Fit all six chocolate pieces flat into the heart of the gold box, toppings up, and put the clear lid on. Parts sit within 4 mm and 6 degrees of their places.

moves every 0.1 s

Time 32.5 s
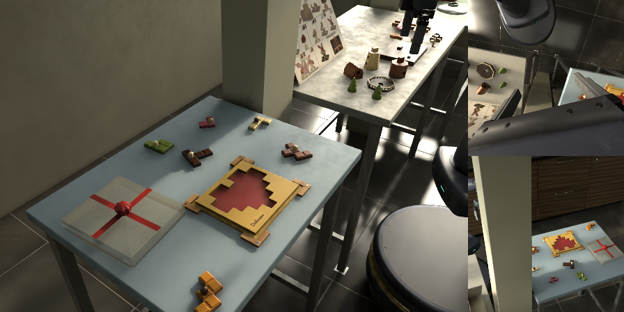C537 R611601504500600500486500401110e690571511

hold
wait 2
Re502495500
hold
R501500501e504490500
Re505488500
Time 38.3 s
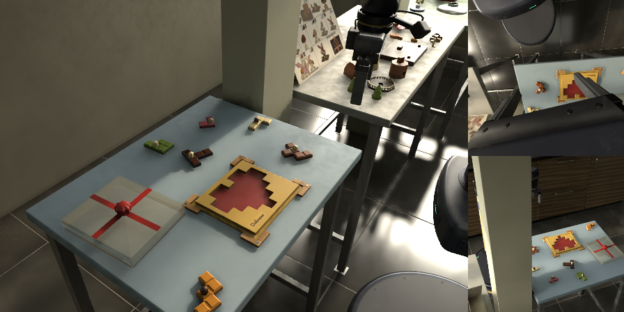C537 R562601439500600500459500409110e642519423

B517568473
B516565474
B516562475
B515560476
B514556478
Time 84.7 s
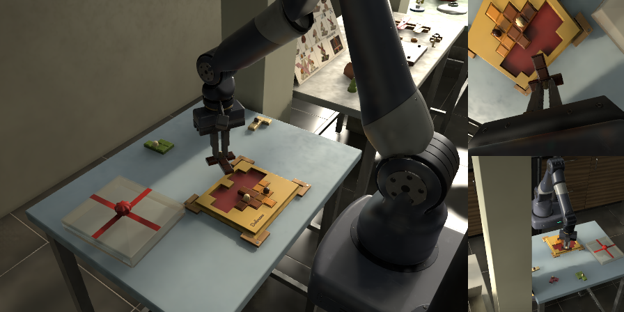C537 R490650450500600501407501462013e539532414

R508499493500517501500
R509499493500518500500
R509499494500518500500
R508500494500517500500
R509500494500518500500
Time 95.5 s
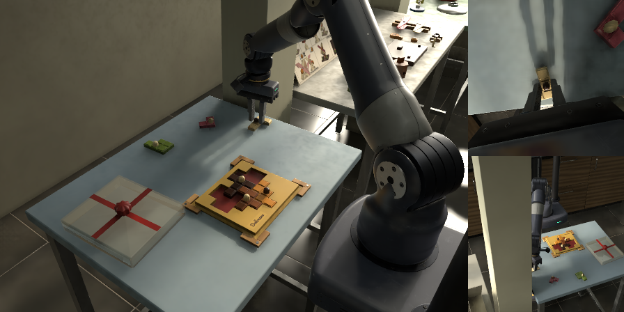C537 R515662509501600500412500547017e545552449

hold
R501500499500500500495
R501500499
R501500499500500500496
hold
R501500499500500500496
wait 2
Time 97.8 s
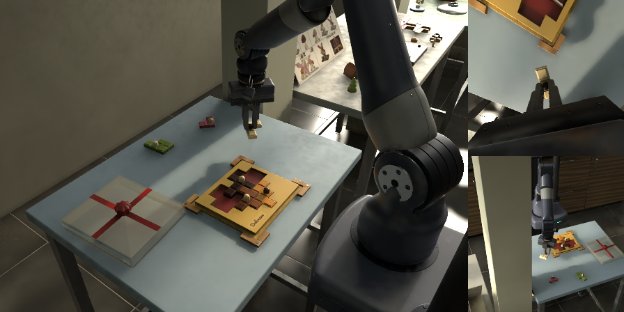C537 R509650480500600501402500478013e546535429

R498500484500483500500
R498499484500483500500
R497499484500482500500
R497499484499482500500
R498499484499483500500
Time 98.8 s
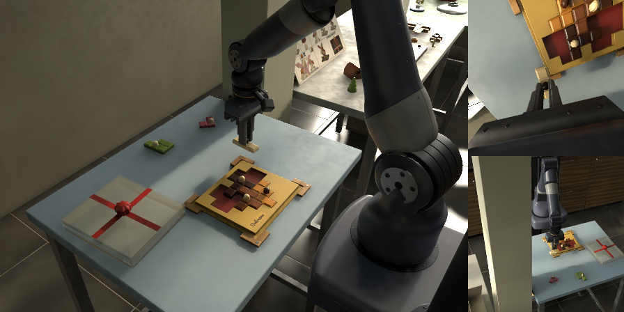C537 R506650464500600500434500424013e546531420

R498499483500483500500
R497499484500482500500
R497499484500482500500
R498500484499482500500
R498500484499483500500
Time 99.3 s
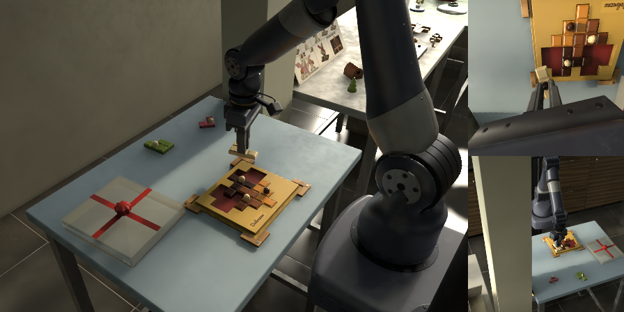C537 R504650455500600500466500406013e546529416

R497499484500483500500
R497499485500482500500
R498500485500482500500
R498500484500483500500
R497499484500483500500
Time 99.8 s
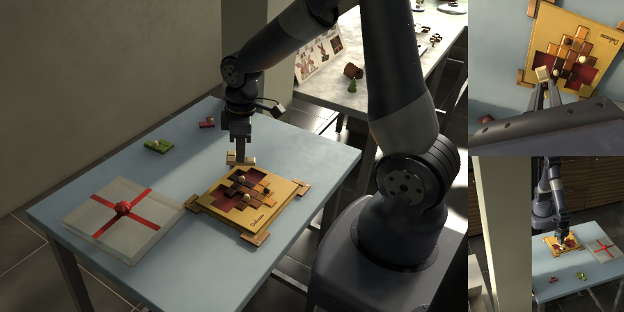C537 R502650446500600500499500400013e546528412

R497499484500482500500
R498500484500483501500
R498500484499483501500
R497499485499482500500
R497499485500482500500
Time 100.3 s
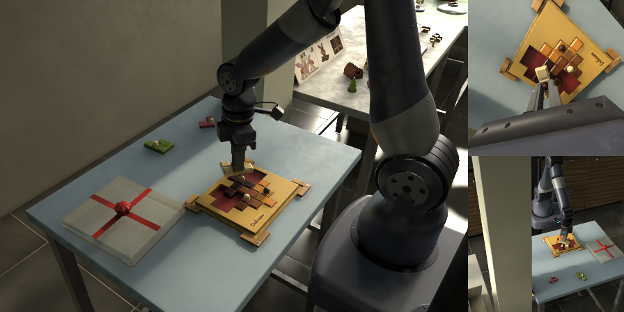C537 R500650437500600500532500405013e546527408

R497499484500482500500
R497499484500482500500
R498500484500483500500
R498500484500483500500
R497499485500483500500
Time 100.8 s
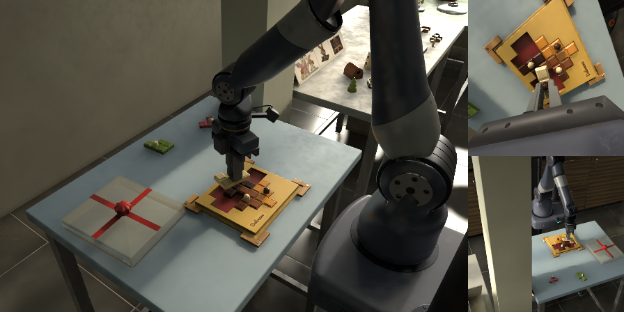C537 R499650429500600500562500421013e546526403

R497499485500483500500
R498501485499483500500
R498503486499483501500
R499510490500487501500
R500517495500492500500
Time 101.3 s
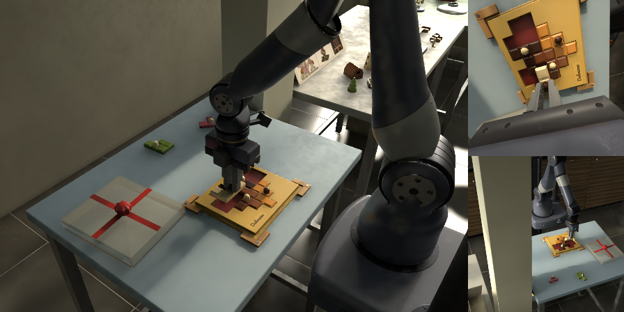C537 R497653422500600500581500442013e544526401

R500516499500496500500
R500509500500498500500
R501504500
hold
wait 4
R501499501
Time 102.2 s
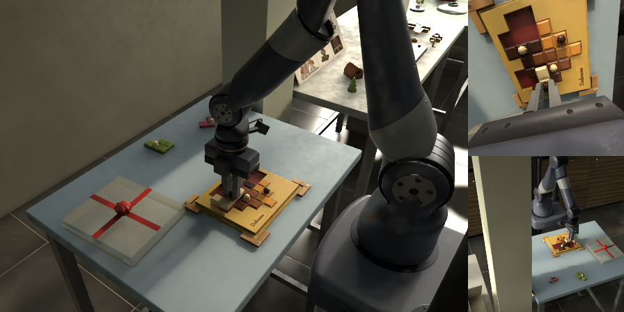C537 R497657422500600500583500444013e540528403

hold
hold
hold
R501500501
R501501501500501500500
R500503501500502500500
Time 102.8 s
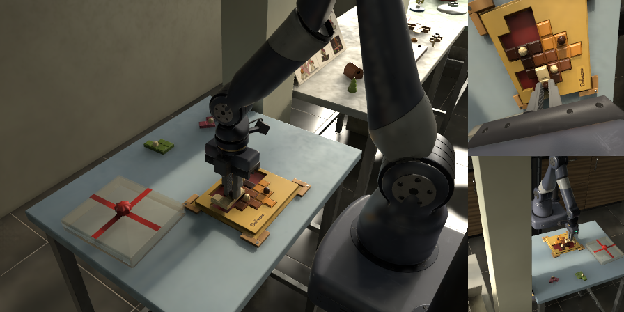C537 R497657422500600500582500443013e540528403

R500504501
R500504500
R501504500
R501505500
R501505500
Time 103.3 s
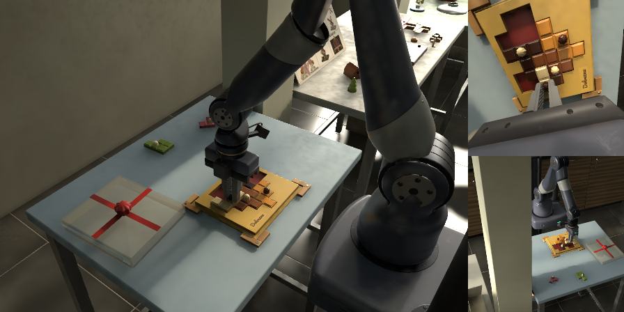C537 R497660422500600500582500443013e538529404

R500504500
R500503500
R501502500
R501501500
R501501500500501500500
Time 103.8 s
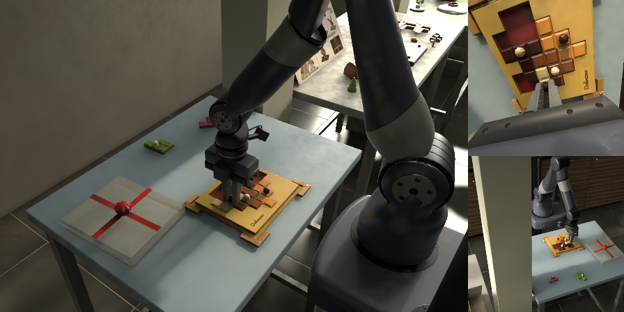C537 R497661422500600500582500443013e537530405

hold
hold
R501501500500500500519
hold
hold
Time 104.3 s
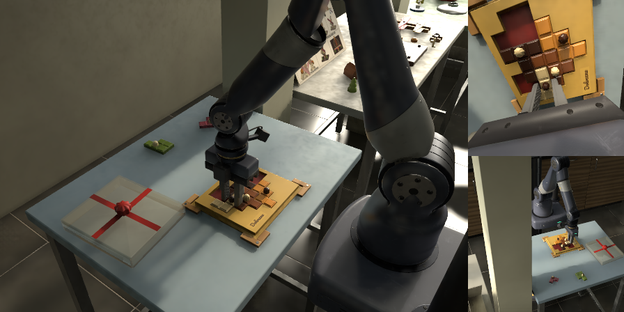C537 R497662422500600500582500442030e536530405

hold
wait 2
R501498500
R501495500
R501491500
R500484501
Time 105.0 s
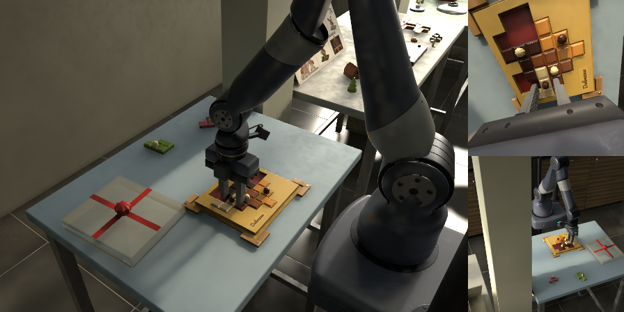C537 R497660422500600500581500442032e538529404

R500479500
R501483500
R501490500
R500496500
hold
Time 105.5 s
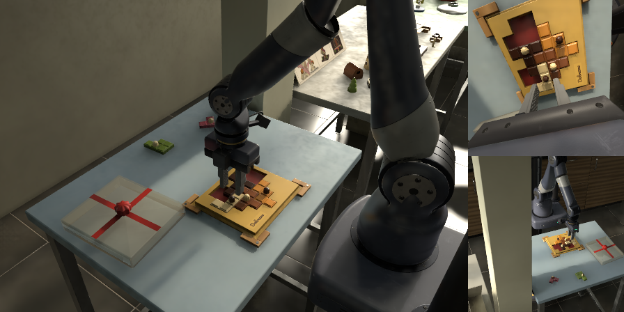C537 R497653422500600500581500442032e543526401

hold
hold
R498499504
R494499508
R488498514
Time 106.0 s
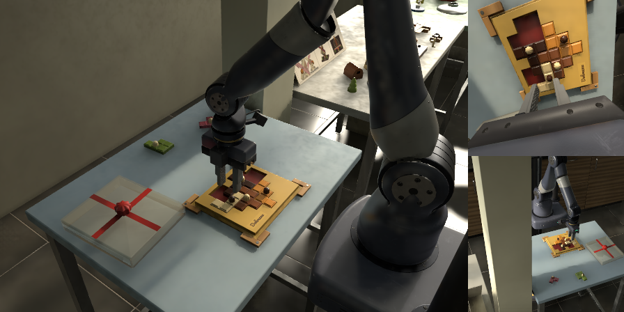C537 R495652424500600500582500442032e543527402

R483497518
R477497525500499500500
R472496531
R470496534
R469496535
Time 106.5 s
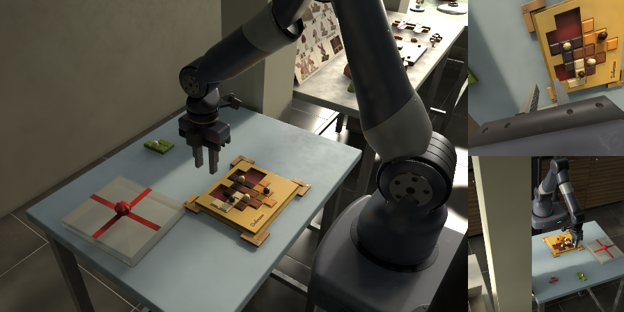C537 R480651440500600499582499443032e535532409

R468497535500499501500
R467499535
R467502535501499500500
R468504536501499500500
R468505537
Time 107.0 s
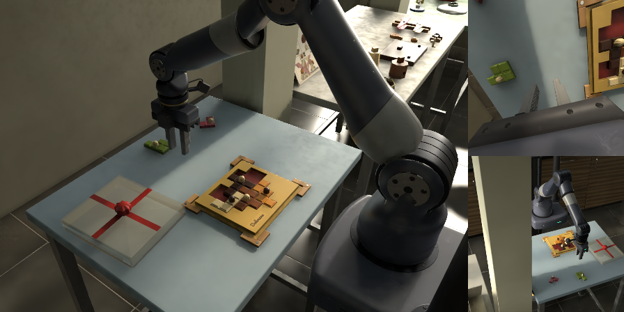C537 R462651459500600500583499444032e523544420

R468505536500499501500
R470505533
R473505531
R478504526
R483503520
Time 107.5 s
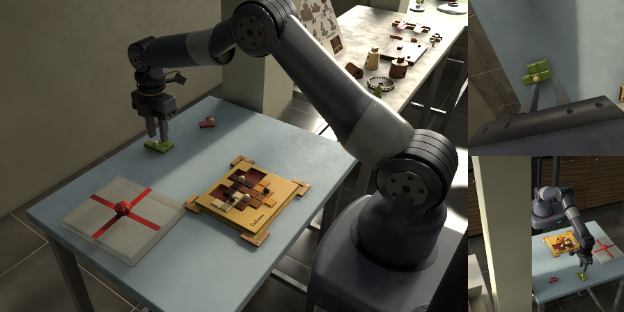C537 R447654475500600499583499445032e512562431

R489502513
R495501507501499500500
R498499503
hold
hold
hold
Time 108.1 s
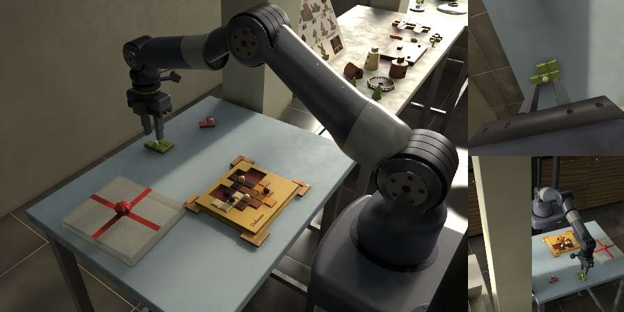C537 R444655478500600500584500446032e510568433

R501501500
R501503500
R500505501
R499507501
R500509501
